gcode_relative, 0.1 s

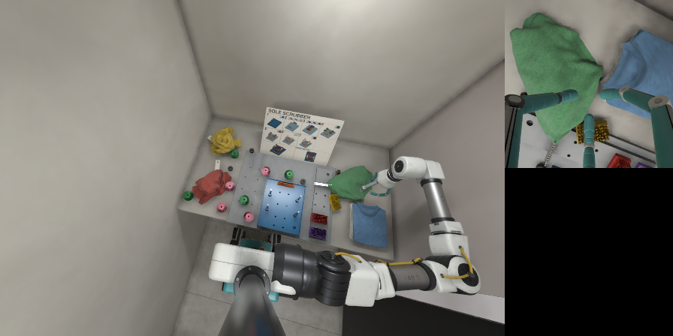R 448 -530 931, 2 0 -100, -99 16 -2, 36, tips 0 -24 199, 21 12 199, -21 13 200. Base. Camera 42 -3 1918, 40 7 -91, 16 -99 -1

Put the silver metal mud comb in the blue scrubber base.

G91 G1 X5.6 Y6.1 Z0.3 A-0.1 B0.2 C1.1 S35.8
